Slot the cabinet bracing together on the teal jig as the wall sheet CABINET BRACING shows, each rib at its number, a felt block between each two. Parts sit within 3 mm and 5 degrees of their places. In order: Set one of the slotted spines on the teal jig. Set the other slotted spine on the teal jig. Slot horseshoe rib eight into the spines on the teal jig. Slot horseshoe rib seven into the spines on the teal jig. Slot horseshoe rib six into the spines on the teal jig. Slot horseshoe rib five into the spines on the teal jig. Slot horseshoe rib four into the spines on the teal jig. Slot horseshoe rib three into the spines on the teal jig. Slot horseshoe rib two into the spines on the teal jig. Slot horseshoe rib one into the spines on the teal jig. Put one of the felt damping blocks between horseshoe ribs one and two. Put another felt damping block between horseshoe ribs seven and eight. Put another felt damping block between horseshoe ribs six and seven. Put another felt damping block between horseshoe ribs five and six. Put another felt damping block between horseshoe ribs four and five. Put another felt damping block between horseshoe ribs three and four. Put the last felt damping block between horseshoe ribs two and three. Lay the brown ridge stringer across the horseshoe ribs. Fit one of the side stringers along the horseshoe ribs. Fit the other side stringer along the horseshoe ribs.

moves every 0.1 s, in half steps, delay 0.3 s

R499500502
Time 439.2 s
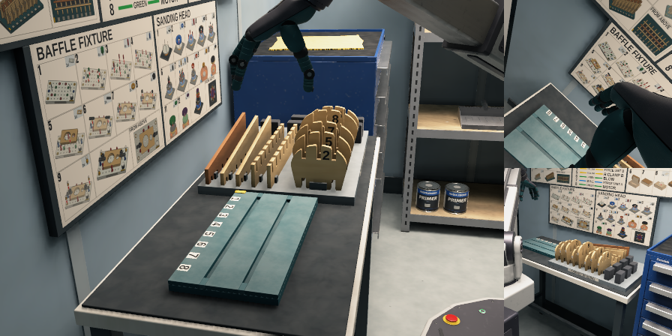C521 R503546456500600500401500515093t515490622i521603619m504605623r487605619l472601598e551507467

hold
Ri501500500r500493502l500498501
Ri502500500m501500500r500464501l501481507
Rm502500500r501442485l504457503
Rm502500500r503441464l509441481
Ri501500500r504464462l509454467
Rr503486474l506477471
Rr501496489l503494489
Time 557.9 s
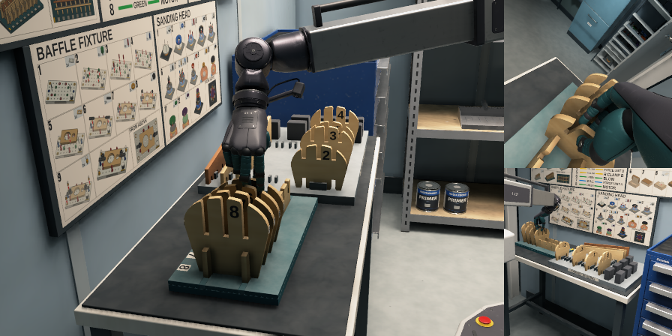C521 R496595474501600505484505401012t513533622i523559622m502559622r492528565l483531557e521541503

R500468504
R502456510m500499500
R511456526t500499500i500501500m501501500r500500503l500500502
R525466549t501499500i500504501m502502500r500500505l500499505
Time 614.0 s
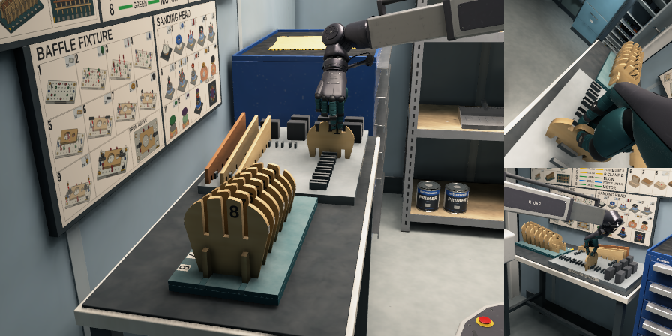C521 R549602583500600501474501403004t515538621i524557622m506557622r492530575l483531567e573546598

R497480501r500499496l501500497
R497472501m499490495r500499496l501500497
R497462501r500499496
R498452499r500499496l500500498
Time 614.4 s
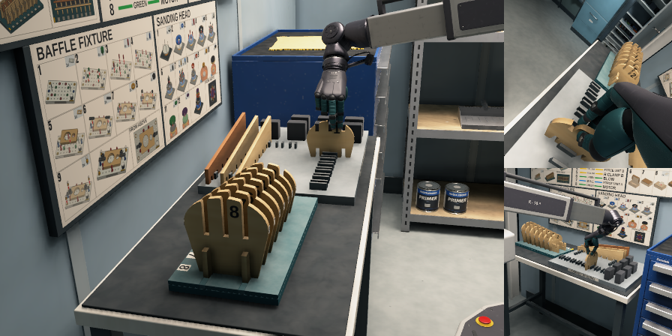C521 R549600584500600500474501403004t515538622i524556622m506557623r492529571l484530562e573544598

R494446493
R487450484r500500497l500501499
R474462465
R458480439500502500500
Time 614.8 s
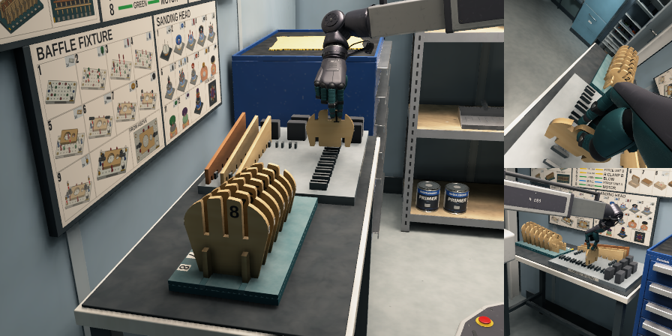C521 R549591583500600501474501403004t515538622i524556622m505557622r492528567l484530558e572536597

R448492422r500501498
R445498418499502502500
R446500417
R448500413499502502500
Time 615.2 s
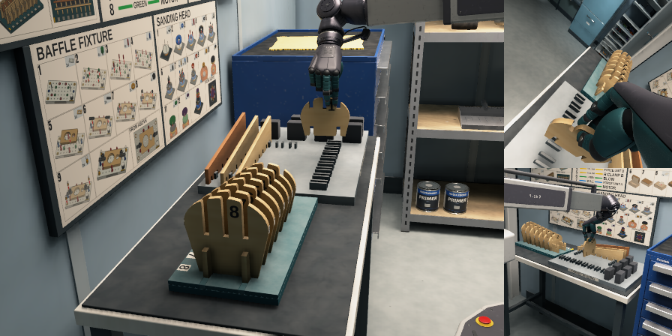C521 R542584573501600501473501404004t515538622i524556622m505557622r492528566l483531557e566531587

R450498414499504502500
R448498417
R448498417497502501500
R450496418499502502500
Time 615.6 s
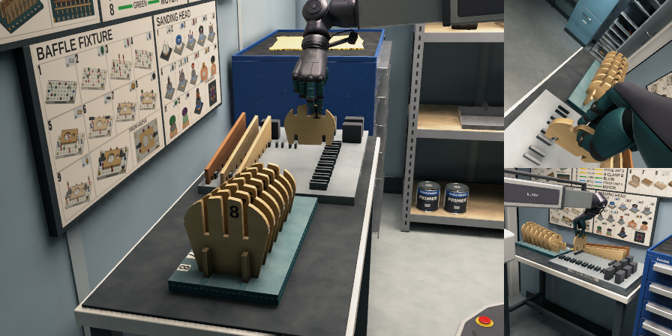C521 R530583554500600501472501404004t515538622i524556622m505557622r492529565l483531557e556531571

R454494424499502502500
R456494434499502502500
R461500442498502504500
R468506447
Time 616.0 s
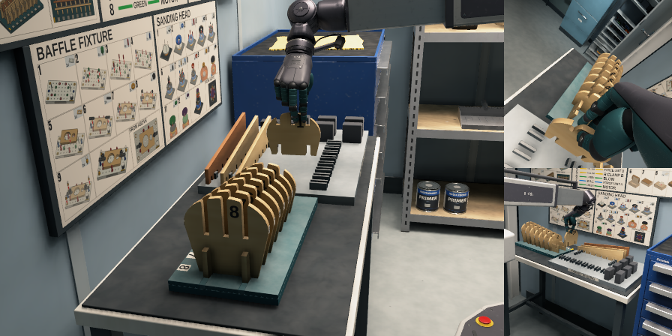C521 R519583535500600501471501404004t515538622i524556622m505557622r492529565l483531557e547530556

R476510455
R482512464
R485514474
R489512480
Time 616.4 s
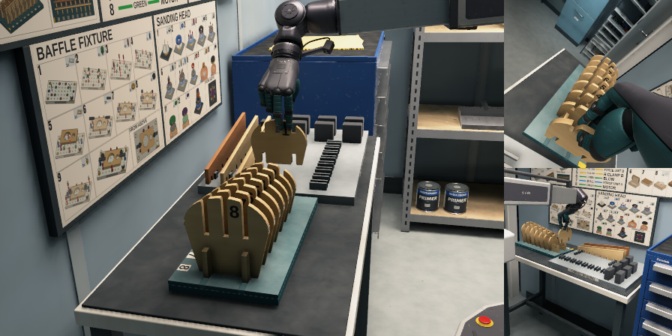C521 R511583522499600501470500405004t515538622i524556622m505557622r492529565l483531557e541531545

R492508484
R496506490500502500500
R498504495
hold
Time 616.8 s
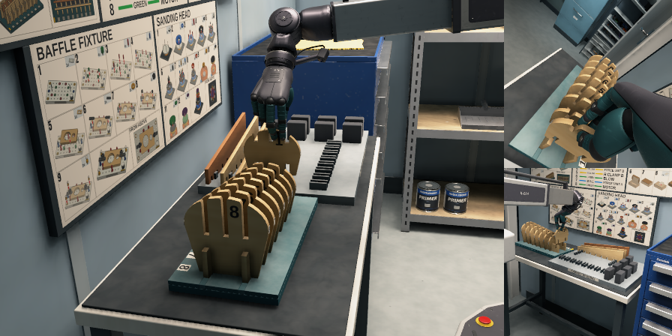C521 R508586516499600501470500405004t515538622i524556622m505557622r492529565l483531557e538533541

Rm500489495r499500498
hold
hold
R497502501
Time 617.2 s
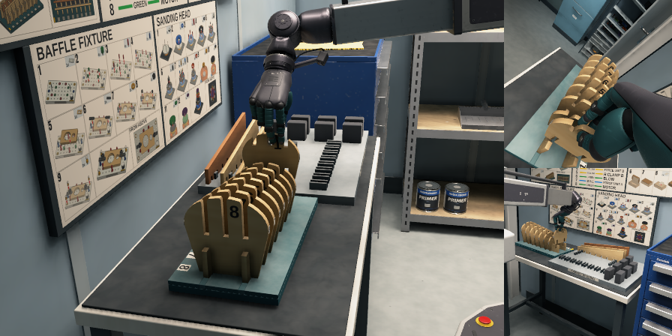C521 R508587515499600501469500405004t515538622i524556622m506557622r492529565l483531557e538534540

R496506500
R497508501
R499508502
R499510502
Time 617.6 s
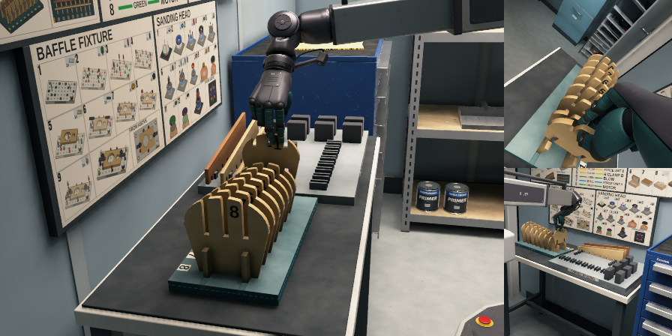C521 R507587515499600501469500405004t515538622i524556621m506557623r492529565l483531557e538534540

R500512500
R500514500
R501514503
R499514502
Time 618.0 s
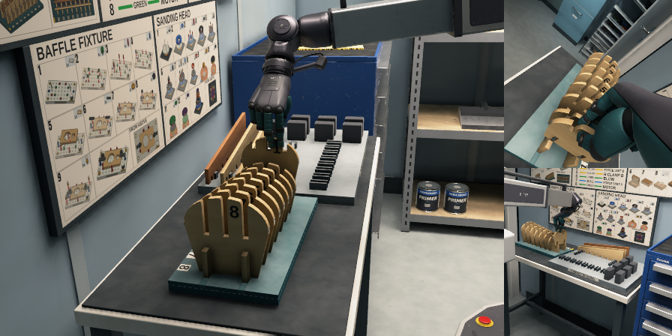C521 R507590515499600501469500405004t515538622i524556621m506557623r492529565l483531557e538536540

R499512502
R499508502
R499506502
hold
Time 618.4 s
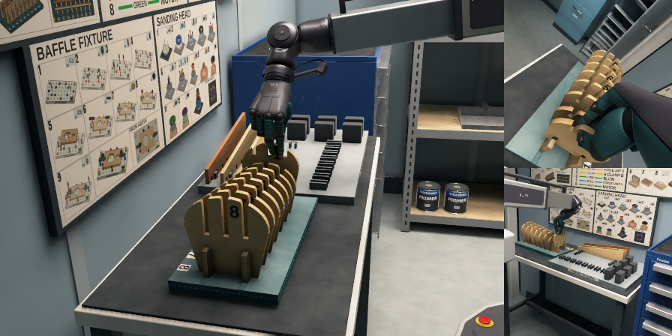C521 R507593515499600501469500405004t515538622i524556621m506557623r492529565l483531557e538539540

R499500502
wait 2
R499502502
R500506500t502519492m499488494
R499506497
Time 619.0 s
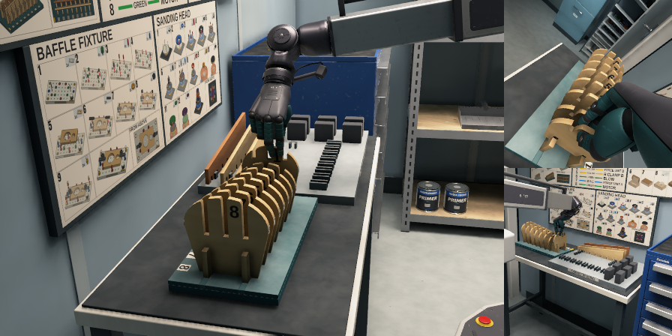C521 R507594515499600501469500405004t515538622i524556621m506557623r492529565l483531557e538540540

R499506497
R500506500
R501504503
R499504502
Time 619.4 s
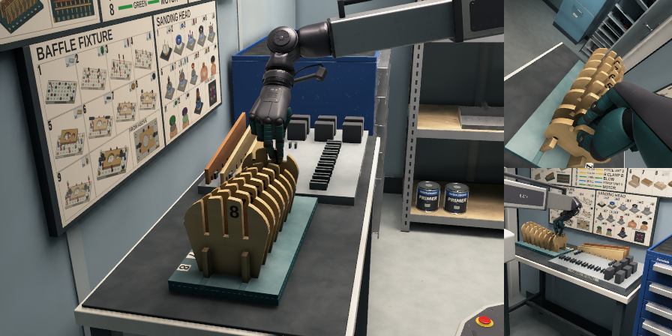C521 R507595514499600501469500405004t515537622i524556621m505556622r492529565l483531557e537541540

hold
R499502502
hold
hold
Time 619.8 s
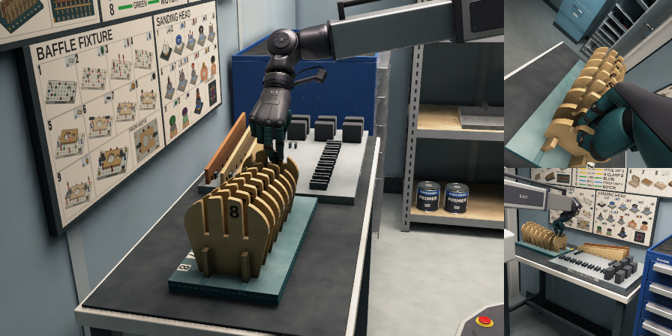C521 R507596515499600501469500405004t514537622i524556621m505556622r492529565l483531557e537542540

hold
R499504502
R499510502
R499512502
R499512502
R500512500
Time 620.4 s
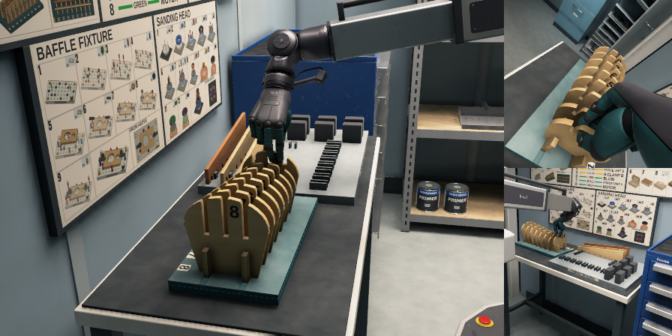C521 R507597515499600501469500405004t514537622i524556621m505556622r492529565l483531557e537543540

R500512500
R502510501
R501506503
hold
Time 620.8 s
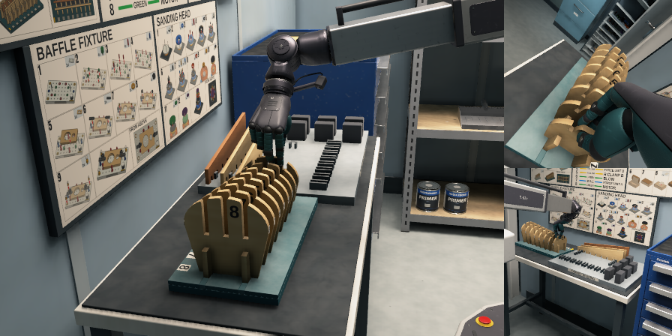C521 R507600515499600501469500405004t514537622i524556621m505556622r492529565l483531557e537546540

hold
Rt502515494i499494498m500491495l501500500
Rt501505498i500498499m500497498r500500499l501500500
Rt500499500i500501500m500501500r500500501l500500501
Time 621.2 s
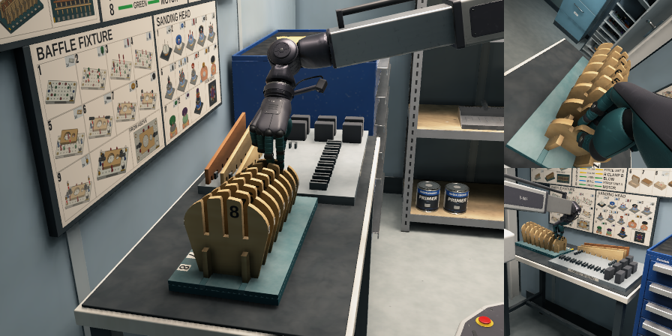C521 R507601515499600501469500405005t515536622i524556621m505557622r492529565l483531557e538546540

Rr500500501l500500501
Ri500501500m500501500r500500499
Rt500499500i500501500m500501500r500500499
R500502500t500497500i500503501m500503500
Rt500495499i499506501m500505500r500500503l500500503
Rt500497500i500505501r499501505l500499505
Rt500499500m501503500r500501505l500501508
Rl500501505
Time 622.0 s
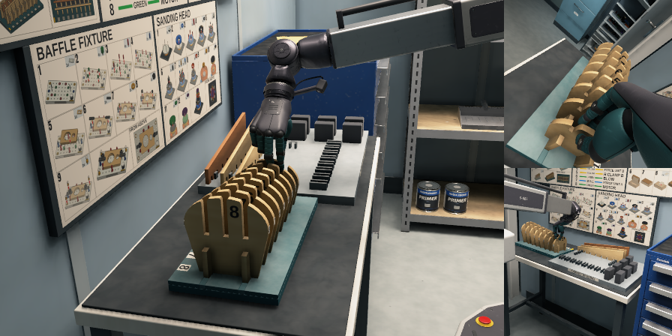C521 R508601515499600501469500405013t515532622i524560622m505561622r492529566l483531558e538546540

Rm501501501r500501503
Rm501501501r499501503l500501502
Rm501501501r499501503l500501502
Rr500501503l500501502
R499498502m500501500r500501503l500501502
R499488502r500501503l500500505
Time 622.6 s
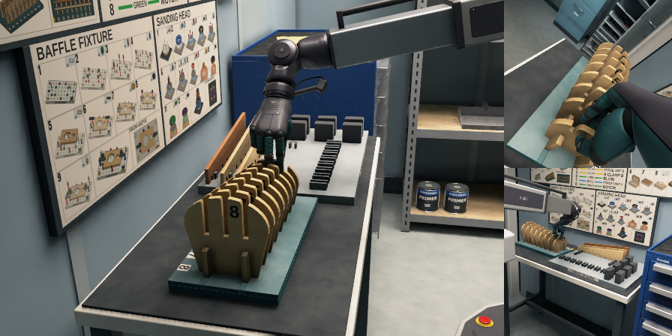C521 R508601515499600501469500405017t514531622i524563623m507563623r491531575l482532566e538546540

R499476502r500500502l500500504
R500462504m499499500l500500502
R502450510t501499500i500502500m499501500l500500501
R504454526500510500500t501498500m500502500
R504466541498520499500t500499500m500501500
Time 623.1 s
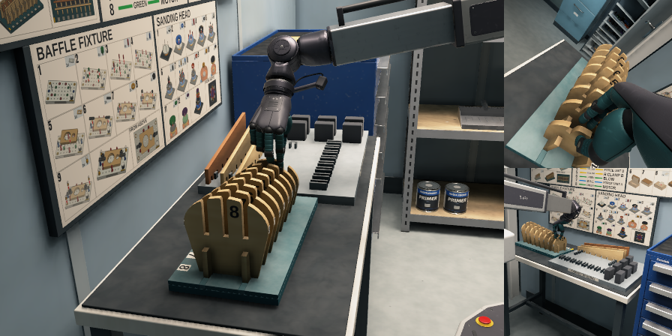C521 R508598515499600501469500405017t514531622i524563623m507564623r491531578l482532570e538542540

R507474555498526499500t500496500i500504500m500504500
R509482560500530500500t500499500i500501500m500501500
R510486565500532500500t500496500i500504500m500504500
R507484566501532498500t500499500i500501500m500501500
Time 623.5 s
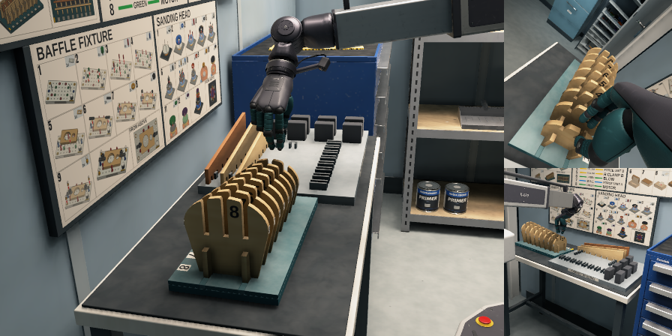C521 R508588521499600500460500409020t515530622i524565623m506565623r491531578l482532570e542535546

R505484565501530498500t500496500i500504500m500504500
R503486564500530500500t500499500i500501500m500501500
R505486554500528500500t500496500i500504500m500504500
R507488546500524500500t500499500i500501500m500501500
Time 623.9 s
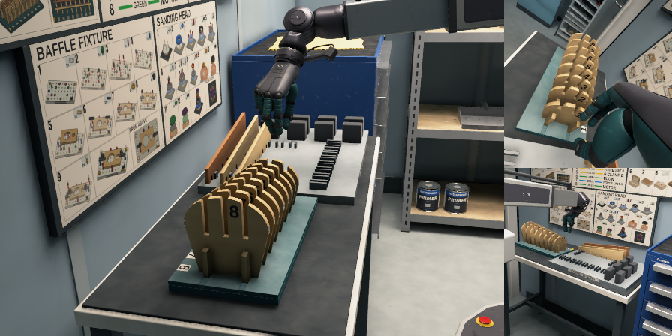C521 R510585535500600500439500421027t515527622i524568623m506569623r491531578l482532570e550532556

R504492536500518500500t500496500i500504500m500504500
R501494533500516500500t500499500i500501500m500501500
R501496524501512498500t500496500i500504500m500503500
R502498516t500493500i500506500m500506500
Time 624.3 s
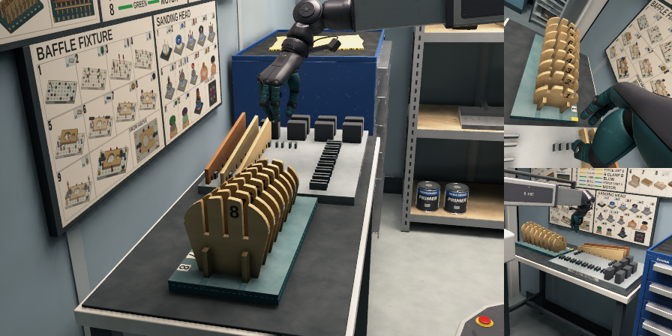C521 R512582547500600500424500435033t515524622i524572623m506572623r491531578l482532570e555530562

R501498507502502501500t500493500i500506500m500506500
hold
hold
hold
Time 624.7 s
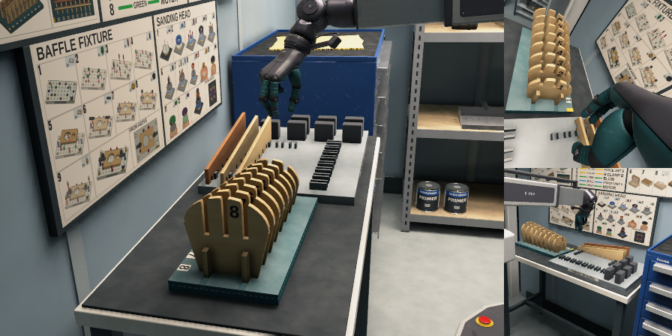C521 R512581551500600500420500440044t515518622i524577623m506577623r491531578l482532570e556529564

hold
Rt500497501i499504500m500497499
Rt500489501i496512499m499485494
Rt501481501i495519497m499469482
Rt500480499i494518496m500464469
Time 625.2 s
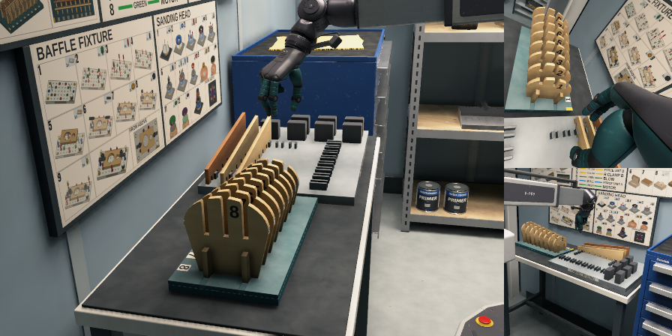C521 R512581551500600500420500441050t515515622i524581623m506579623r491531578l482532570e556529564

Rt501485499i497512497
Rt500493499i498506498m500491488
Ri498502499m501496492
hold
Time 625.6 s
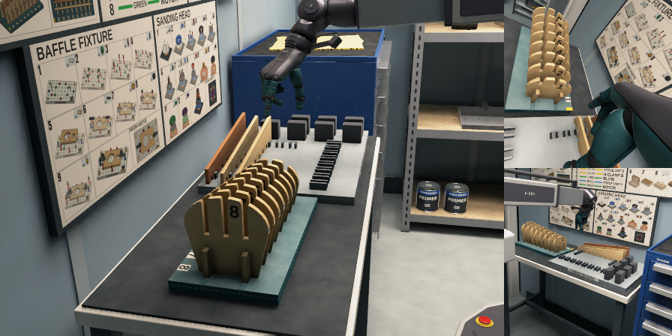C521 R512581551500600500420500441063t515493622i518602619m505541595r491531578l482532570e556529564

R499502502t500501500i499499500
R502504512500504500500
R508506523500510500500
R516508535498514499500t500504501i500497501r500500499
